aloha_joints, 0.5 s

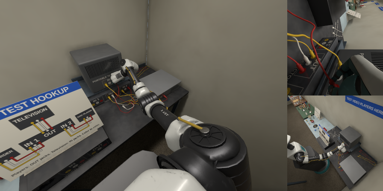R joints 54 15 57 54 -80 -110, 701 -260 161, 65 2 -76, -2 100 0, 1, tips 15 35 124, 16 57 126, 7 45 63, -10 42 56, -22 42 51. Torso joints 366. Base. Head -38 45. Camera 68 -54 668, 53 -43 -73, -62 -79 1
[0.938, 0.266, 0.993, 0.940, -1.389, -1.927, 0.01, 0.015, 0.035, 0.124, 0.016, 0.057, 0.126, 0.007, 0.045, 0.063, -0.010, 0.042, 0.056, -0.022, 0.042, 0.051, 0.366, 0.000, 0.000, 0.000, -0.667, 0.790]

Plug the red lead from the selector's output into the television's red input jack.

[0.925, 0.268, 1.016, 0.942, -1.390, -1.918, 0.00, 0.016, 0.046, 0.120, 0.018, 0.045, 0.121, 0.007, 0.045, 0.063, -0.010, 0.041, 0.056, -0.021, 0.041, 0.051, 0.366, 0.000, 0.000, 0.000, -0.666, 0.790]
